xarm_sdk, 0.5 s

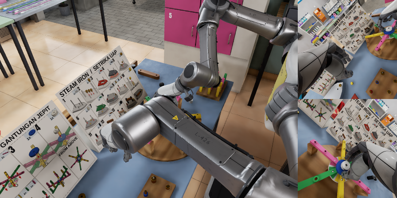R 502 206 120, 0 -1 -100, 98 18 0, 45, tips 14 20 134, 25 81 136, 7 81 135, -11 43 71. L 483 533 244, 0 0 -100, -92 40 0, 32, tips 15 -27 134, 25 -75 135, 7 -75 135, -11 -44 71. Base. Camera 205 849 804, 38 -65 -66, -87 -48 -2
right.set_servo_cartesian([501.5, 206.0, 120.0, -179.9, 0.7, 100.2])
right.set_gripper_position(367)
right.move_thumb(13.6, 20.3, 133.9)
right.move_index(25.4, 81.2, 135.8)
right.move_middle(6.9, 81.3, 135.4)
right.move_ring(-10.6, 43.5, 71.2)
left.set_servo_cartesian([483.1, 532.8, 243.6, -179.8, 0.0, -113.6])
left.set_gripper_position(264)
left.move_thumb(14.6, -26.5, 134.2)
left.move_index(25.3, -74.8, 135.1)
left.move_middle(6.7, -75.2, 135.4)
left.move_ring(-10.8, -43.6, 71.4)
base.move(0.0, 0.0, 0.0)

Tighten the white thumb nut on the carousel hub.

right.set_servo_cartesian([501.0, 207.4, 120.9, -180.0, 0.1, 148.7])
right.set_gripper_position(368)
right.move_thumb(13.1, 19.9, 133.9)
right.move_index(25.6, 81.5, 136.0)
right.move_middle(6.9, 81.2, 135.6)
right.move_ring(-10.7, 43.3, 70.7)
left.set_servo_cartesian([483.5, 532.7, 243.9, -179.8, 0.1, -113.6])
left.set_gripper_position(263)
left.move_thumb(14.4, -25.8, 134.2)
left.move_index(25.3, -74.0, 135.1)
left.move_middle(6.7, -75.6, 135.4)
left.move_ring(-10.8, -43.6, 71.5)
base.move(-0.1, 0.0, 0.0)
